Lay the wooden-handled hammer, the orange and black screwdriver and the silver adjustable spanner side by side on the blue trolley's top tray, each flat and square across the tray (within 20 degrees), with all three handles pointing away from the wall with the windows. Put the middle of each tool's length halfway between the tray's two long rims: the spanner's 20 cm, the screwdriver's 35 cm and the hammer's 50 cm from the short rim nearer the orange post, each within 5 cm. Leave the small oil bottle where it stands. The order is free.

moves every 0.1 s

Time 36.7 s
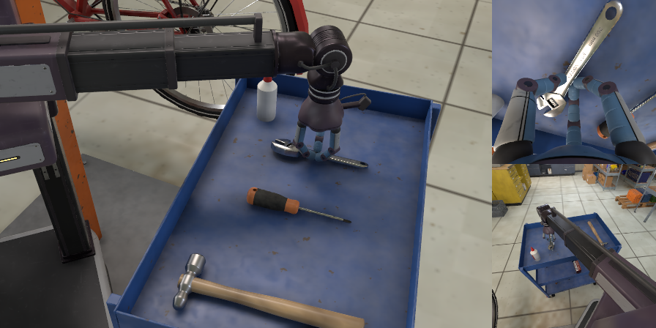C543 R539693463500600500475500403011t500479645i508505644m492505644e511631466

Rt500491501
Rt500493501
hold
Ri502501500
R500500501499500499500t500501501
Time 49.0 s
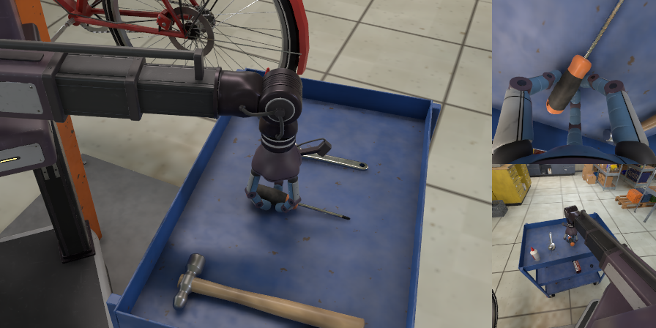C543 R516694429500600501476501403025t500469646i512509644m488510644e489632437

Rt500514495i493492495m505492496
Ri495492496m503492498
Ri496491496
R501492501m502491498e511495479
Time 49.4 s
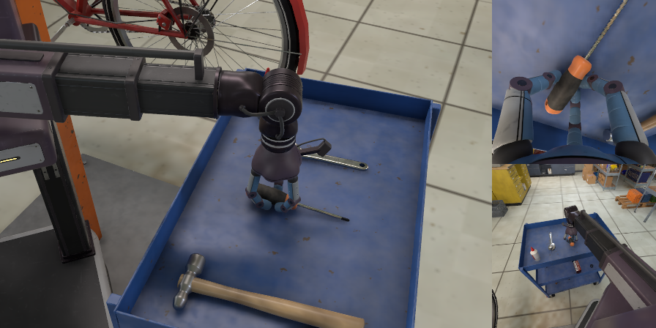C543 R516694429500600500476501403023t500469647i511509644m489509644e489632437

R501485501e511487479
R500477501i497490496m502491497e511480480
R500474502e511477480
R500477502e511480480
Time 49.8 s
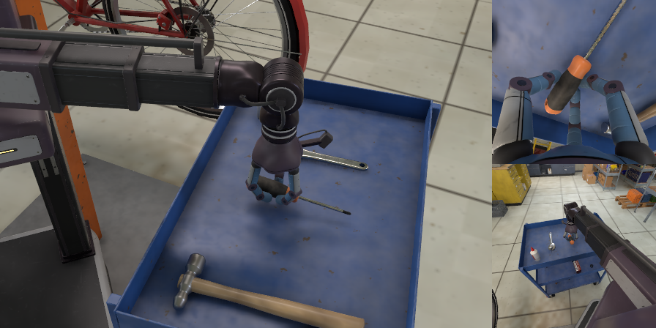C543 R516688429500600500476500403023t500469647i511508644m489509644e489627438

Ri498490497m501491498
hold
hold
hold
R500497499500494500500i498489497m500491498
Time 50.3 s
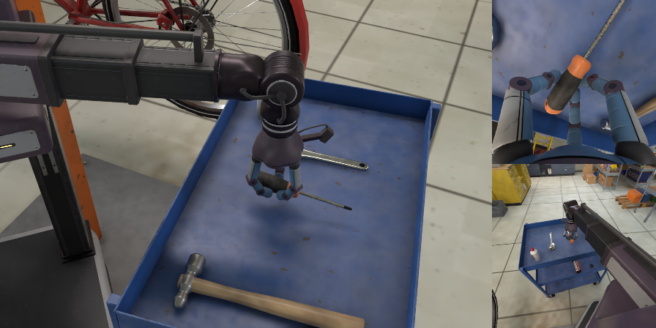C543 R516686429500600500476500403024t500469647i511508644m489508644e489624438

R501497496500488500500
R502497493500479500500
R503497490500472500500i498490497m499490498
R505497487500462500500
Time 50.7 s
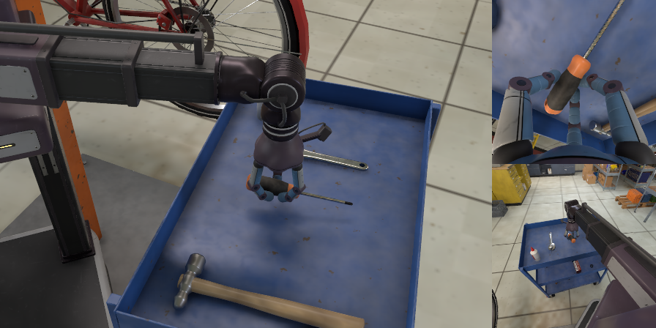C543 R517686427500600501495501400024t500468647i511507644m488508644e489624436

R508497485500455500500
R512497484500451500500
R514497485500449500500
R517496487500448500500
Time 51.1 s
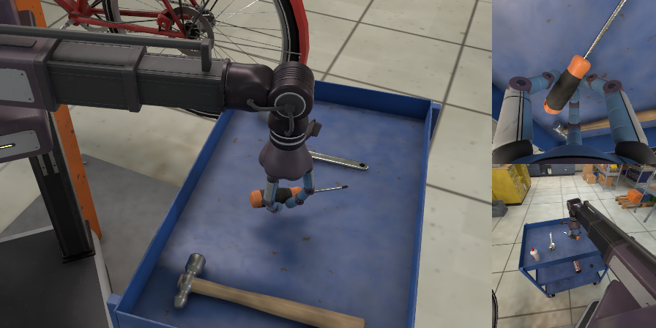C543 R520686422500600501546501411024t500468647i511507644m488507644e493624431

R518496490500448500500
R520496492500448500500
R521496494500448500500
R522496497500448499500m499492499
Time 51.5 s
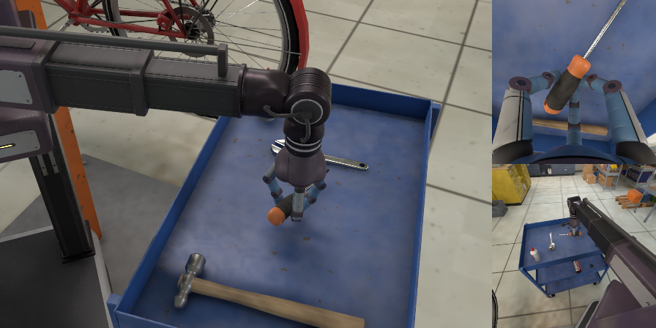C543 R526686418499600501588501452024t500468647i511507644m488507644e499624428

R523496501500448499500
R523496504500448499500
R522495507499448500500
R521495510499448500500
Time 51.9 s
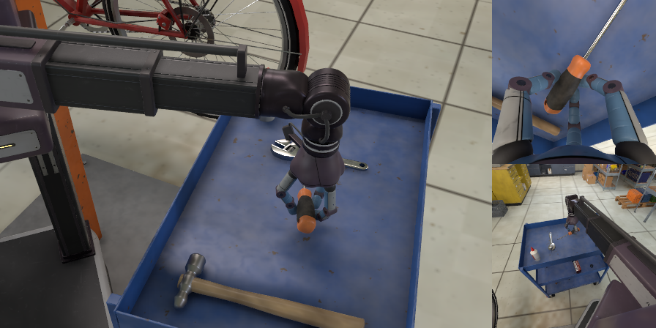C543 R533686418500600501600500509024t500468647i511507644m488508645e506624428

R520495513499447500500
R518495516500447500500
R516495518500448500500
R512496518500452500500
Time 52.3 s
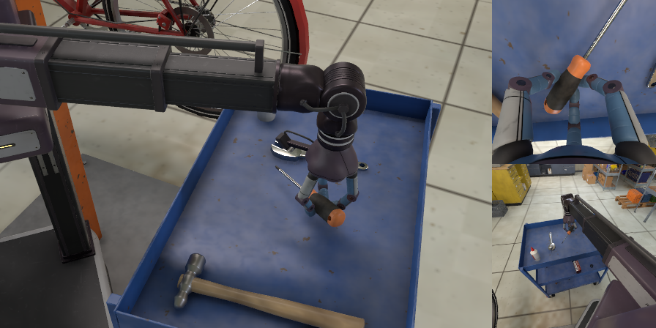C543 R539686423500600500577500563024t500468647i511507644m488508645e512624432

R509496517500457500500
R507496515500463500500
R505496514500469500500
R503496511500476500500
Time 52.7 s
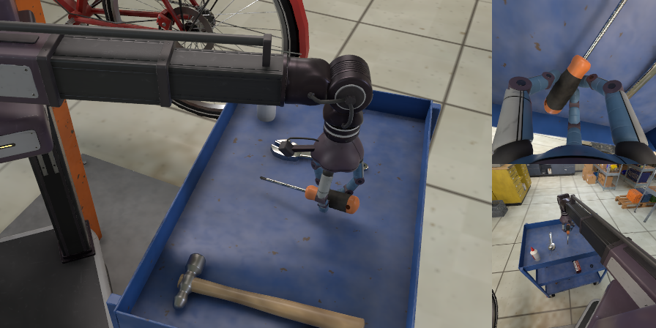C543 R542686427500600500542500591024t500468647i511507644m488508645e515624436

R502496508500483500500
R501496505500490501500
hold
hold
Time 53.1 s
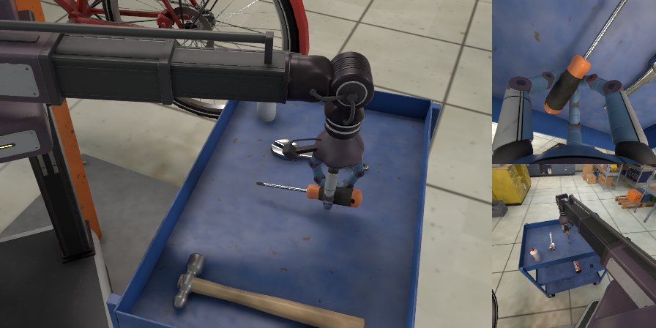C543 R542686429499600500528500596024t500468647i511507644m488508645e515624438

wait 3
R500497502
R500501502e510506478
R500509502e510513478
R500517501e510521478
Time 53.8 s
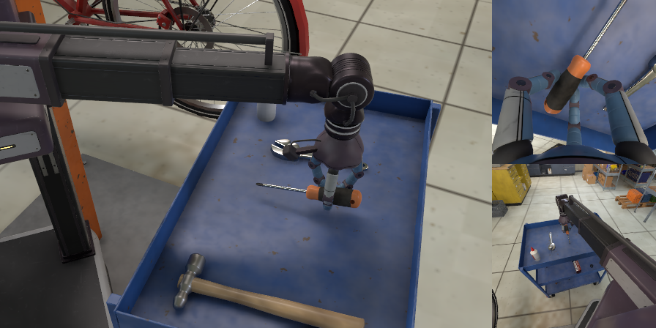C543 R542687429499600500527500596024t500468647i511507644m488508645e515625438

R500520501e510524478
R500516501e510521478
R500508501e510512478
hold
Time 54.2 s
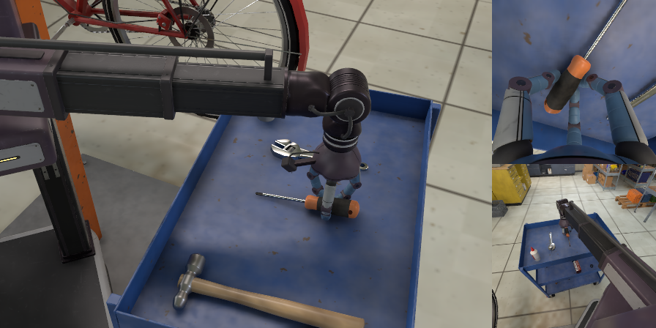C543 R542694429499600500527500596024t500468647i511507644m488508645e515632438

hold
hold
Rt500514495i499493497m500493498
Rt500506498i500497499m500497499
Rt500499500i501500500m499500500
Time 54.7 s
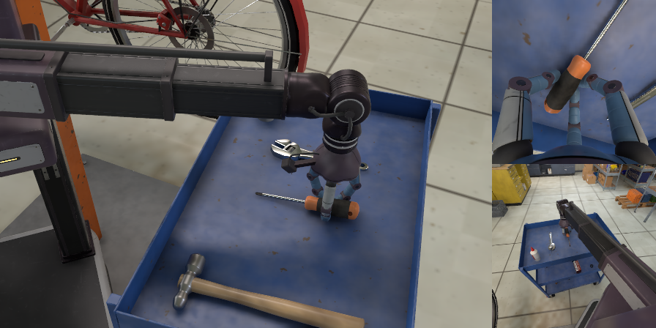C543 R542694429499600500528500596024t500468647i511507644m488508644e515632438

Rt500499500i501500500m499501500
Rt500499500i502501500m498501500
Rt500499499i503501500m497501500
Rt500496500i506502501m494502501
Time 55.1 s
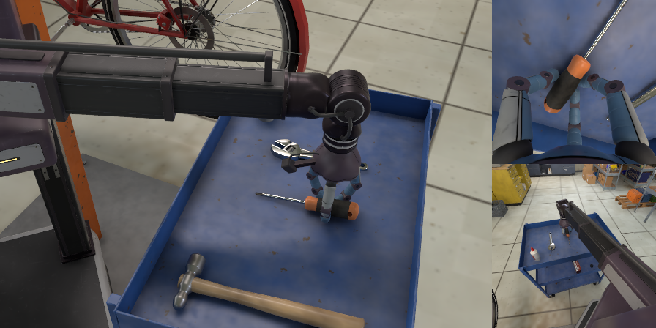C543 R542694429499600500528500596029t500465647i512509644m486509645e515632438

Rt500490500i517509502m484508502
Rt500489500i520511502m482510502
Rt500493500m485509501
Rt500499500m491505500
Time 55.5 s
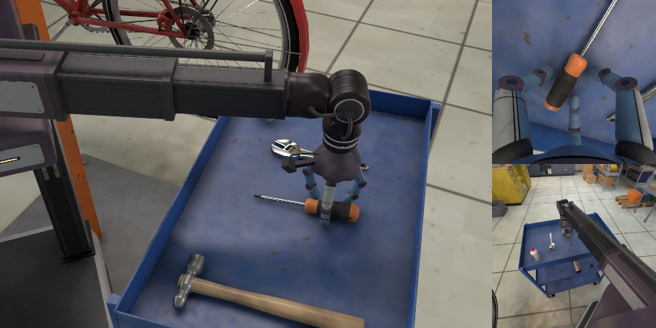C543 R542694429499600500528500596061t500455647i530518646m470518647e515632438

Rt500502500i504502500
Rt500504500
Rt500504500
hold
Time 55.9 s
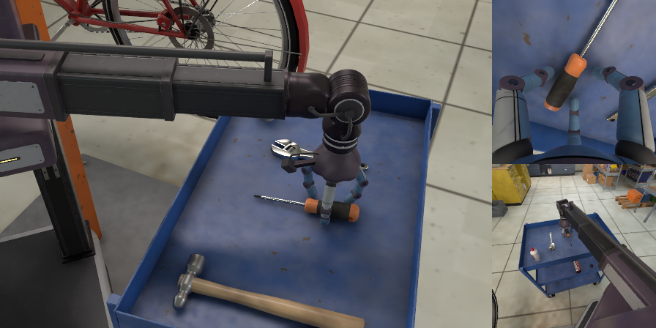C543 R542694429499600500527500596065t500458647i534520646m466520646e515632438

Rt500502500
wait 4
R500492501e510496479
R500484501e510488479
R500475501e510479479
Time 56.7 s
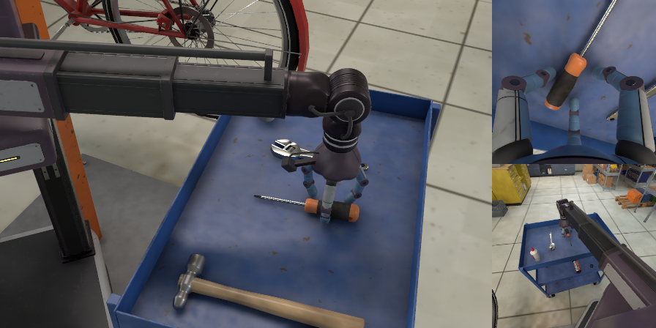C543 R542693429499600500528500596064t500460647i534520646m466520646e515631438

R500469501e510474479
R501470501e510474479
R501476501e510480478
hold
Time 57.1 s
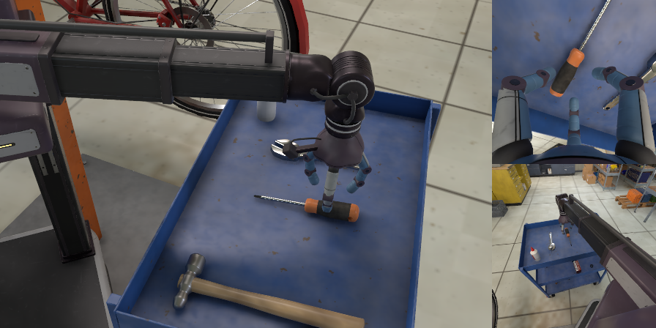C543 R542685429499600500528500596064t500460647i534520646m466520646e515623438

hold
hold
hold
R499496501501499495500
R499495501503499489500
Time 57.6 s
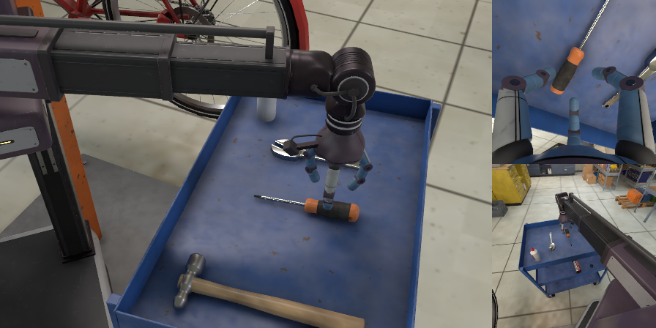C543 R543684429500600500527500596064t500460647i534520646m466520646e515622438

R497493501505500481500
R497488500507500474500
R495479499509500466500
R492467496510500459500
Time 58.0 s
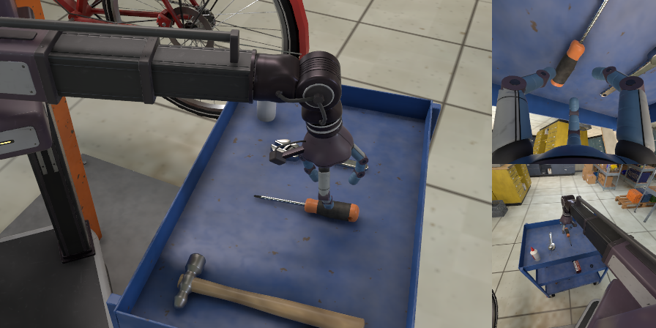C543 R542683429521598506526489596064t500460647i534520646m466520646e499622434

R479457486510501457500
R465451472508502459500
R452454460506502467500
R444461452503502475500
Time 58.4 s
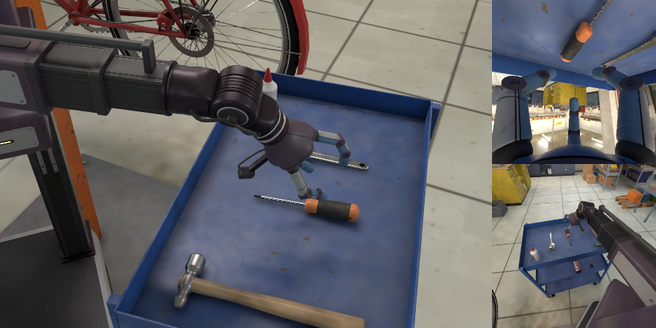C543 R536670424562577515516469594064t500460647i534520646m466520646e468622424

R441472448501502483500
R439481446500502490500
R438488446499502495500
R439493446
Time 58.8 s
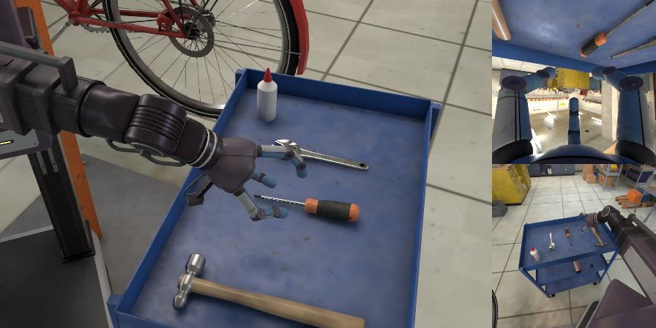C543 R515662404576563515512464593064t500460647i534520646m466520646e442622411

R443495450499501499500
R449496455499501500500
R457496462
R464496468
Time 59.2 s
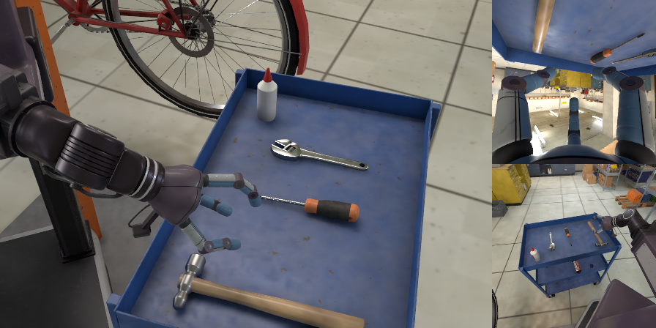C543 R497661388577563513512465593064t500460647i534520646m466520646e426622400

R473496476
R480496482
R488495490
hold
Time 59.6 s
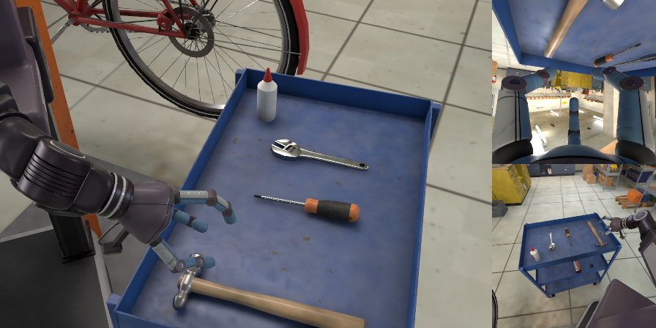C543 R489661381577563513512465593064t500460647i534520646m466520646e419622395

R499495500
hold
hold
hold
R501501501500500504500
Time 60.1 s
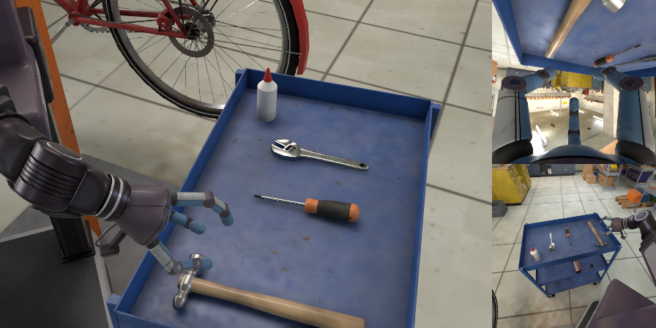C543 R488662381577563513513465593064t500460647i534520646m466520646e419622395

R502507502499500508500
R503517502499499515500
R504524503498499521500
R506532503498498529500
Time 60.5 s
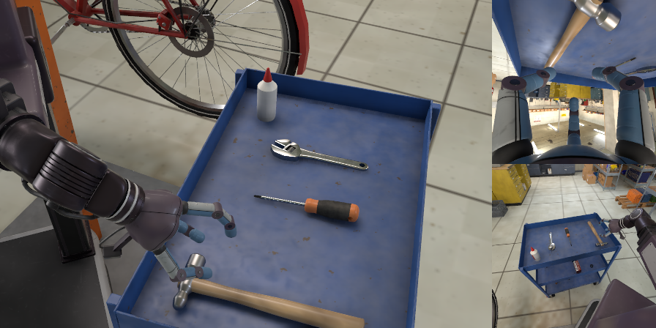C543 R489669381565575513517469593064t500460647i534520646m466520646e424622394

R508534503497497535500
R509532504497497539500
R509526504497497540500
R508517503498497541500
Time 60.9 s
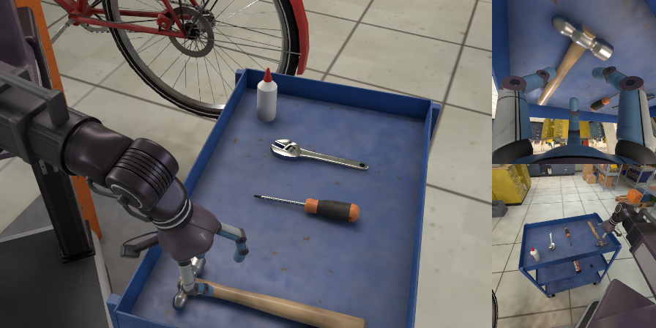C543 R490682382528595513525480595064t500460647i534520646m466520646e445622393

R507507502498497540500
R505498501498497538500
R504490501498498534500
R503486502499498529500
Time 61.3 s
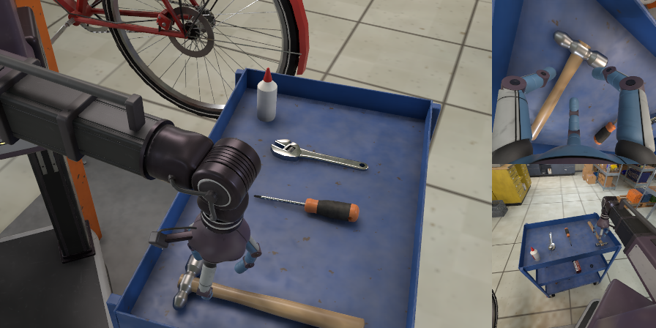C543 R490684382487598511528493596064t500460647i534520646m466520646e471622392

R503483502499499524500
R503483502499499519500
R502484501499499514500
hold
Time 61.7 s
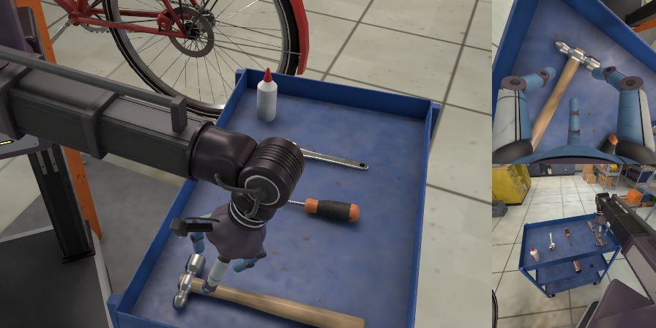C543 R490681382466594510527500596064t500460647i534520646m466520646e485621392

R501489501500500504500
hold
hold
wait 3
R500495502
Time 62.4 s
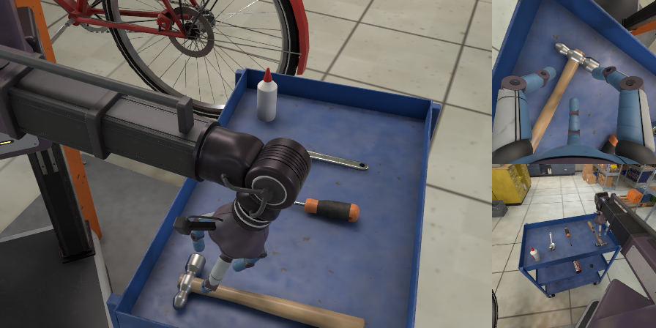C543 R491681382464593510528500596064t500460647i534520646m466520646e487621392

R500501502e512509477
R500510502e511517477
R501518501e511524477
R501521501e512528477
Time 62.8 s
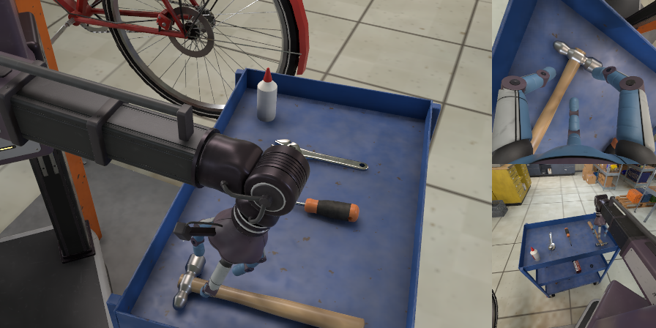C543 R490685382464593510528500596064t500460647i534520646m466520646e487626392

R501517501e512525477
R500508501e512517477
hold
R500494501
